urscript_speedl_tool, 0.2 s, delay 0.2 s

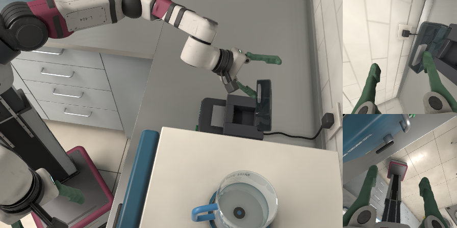R -241 584 157, 0 100 0, -82 0 -57, 100. L 235 679 547, 90 43 -5, -42 84 -35, 100. Camera 940, -2 84 54, 100 3 0

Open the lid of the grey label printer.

speedl(in_tool([0.000, 0.000, 0.000, 0.00, 0.00, 0.00]), a=5) # right
rq_move(0) # right
speedl(in_tool([0.002, -0.001, 0.001, -0.02, -0.03, -0.02]), a=5) # left
rq_move(0) # left
